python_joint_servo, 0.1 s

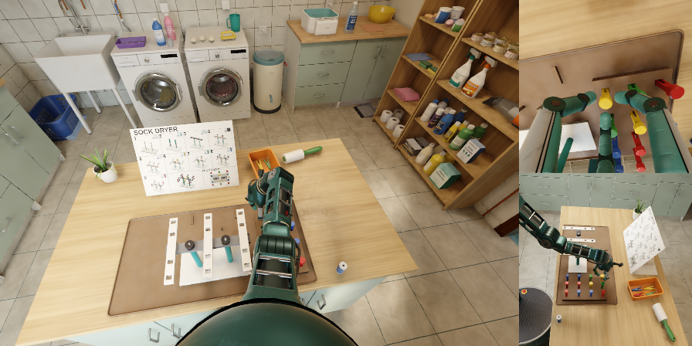R joints 3 37 51 38 -73 107, 602 41 946, 0 0 -100, -45 -90 0, 33, tips 0 -25 152, 22 13 152, -22 13 153. Torso joints 842. Base. Head 5 49. Camera 108 6 1735, 66 5 -75, 8 -100 0
arm.servo_j([0.045, 0.638, 0.889, 0.662, -1.275, 1.871])
arm.gripper.move(0.033)
arm.move_thumb(0.000, -0.025, 0.152)
arm.move_index(0.022, 0.013, 0.152)
arm.move_middle(-0.022, 0.013, 0.153)
torso.move(0.842)
base.move(0.000, 0.000, 0.000)
head.move(0.080, 0.853)

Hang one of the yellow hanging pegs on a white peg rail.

arm.servo_j([0.045, 0.643, 0.856, 0.669, -1.252, 1.852])
arm.gripper.move(0.022)
arm.move_thumb(0.000, -0.020, 0.152)
arm.move_index(0.015, 0.008, 0.152)
arm.move_middle(-0.017, 0.010, 0.153)
